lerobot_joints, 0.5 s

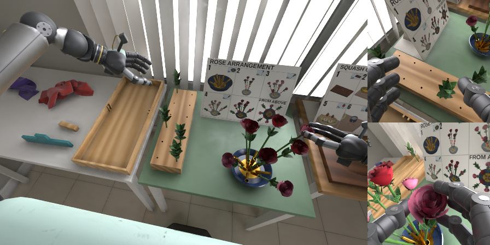R joints -10 57 12 95 -52 31 151, 536 -356 235, 57 78 -26, 66 -63 -42, 43, tips 0 -29 145, 23 15 147, 0 32 146, -23 14 146. L joints 59 62 -45 92 -66 21 143, 618 247 333, 31 -74 -59, -92 -40 1, 74, tips 0 47 145, 23 -45 147, 0 -45 147, -23 -45 146. Torso joints 781. Base. Camera 127 13 739, 59 11 -80, 18 -98 0
{"right_j1.pos": -10.0, "right_j2.pos": 56.6, "right_j3.pos": 12.4, "right_j4.pos": 95.1, "right_j5.pos": -52.3, "right_j6.pos": 31.2, "right_j7.pos": 150.7, "right_grip.pos": 34, "right_thumb_x.pos": 0.0, "right_thumb_y.pos": -29.2, "right_thumb_z.pos": 144.9, "right_index_x.pos": 23.0, "right_index_y.pos": 14.7, "right_index_z.pos": 146.8, "right_middle_x.pos": 0.0, "right_middle_y.pos": 31.5, "right_middle_z.pos": 146.5, "right_ring_x.pos": -23.0, "right_ring_y.pos": 14.2, "right_ring_z.pos": 146.4, "left_j1.pos": 58.6, "left_j2.pos": 61.6, "left_j3.pos": -45.4, "left_j4.pos": 91.6, "left_j5.pos": -65.6, "left_j6.pos": 21.5, "left_j7.pos": 142.9, "left_grip.pos": 59, "left_thumb_x.pos": 0.0, "left_thumb_y.pos": 46.9, "left_thumb_z.pos": 145.1, "left_index_x.pos": 23.0, "left_index_y.pos": -44.8, "left_index_z.pos": 146.9, "left_middle_x.pos": 0.0, "left_middle_y.pos": -45.1, "left_middle_z.pos": 146.5, "left_ring_x.pos": -23.0, "left_ring_y.pos": -44.6, "left_ring_z.pos": 146.4, "t1.pos": 780.5, "forward.pos": 0.0, "left.pos": 0.0, "turn_left.pos": 0.0}

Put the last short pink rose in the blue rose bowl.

{"right_j1.pos": -13.3, "right_j2.pos": 55.2, "right_j3.pos": 15.1, "right_j4.pos": 95.1, "right_j5.pos": -51.2, "right_j6.pos": 32.4, "right_j7.pos": 148.9, "right_grip.pos": 23, "right_thumb_x.pos": 0.0, "right_thumb_y.pos": -20.3, "right_thumb_z.pos": 142.9, "right_index_x.pos": 23.0, "right_index_y.pos": 11.7, "right_index_z.pos": 146.1, "right_middle_x.pos": 0.0, "right_middle_y.pos": 26.3, "right_middle_z.pos": 145.8, "right_ring_x.pos": -23.0, "right_ring_y.pos": 9.8, "right_ring_z.pos": 144.7, "left_j1.pos": 58.6, "left_j2.pos": 61.6, "left_j3.pos": -45.4, "left_j4.pos": 91.6, "left_j5.pos": -65.6, "left_j6.pos": 21.5, "left_j7.pos": 142.9, "left_grip.pos": 59, "left_thumb_x.pos": 0.0, "left_thumb_y.pos": 47.2, "left_thumb_z.pos": 145.2, "left_index_x.pos": 23.0, "left_index_y.pos": -45.2, "left_index_z.pos": 146.9, "left_middle_x.pos": 0.0, "left_middle_y.pos": -44.8, "left_middle_z.pos": 146.5, "left_ring_x.pos": -23.0, "left_ring_y.pos": -45.3, "left_ring_z.pos": 146.2, "t1.pos": 780.6, "forward.pos": 0.1, "left.pos": 0.1, "turn_left.pos": 0.0}
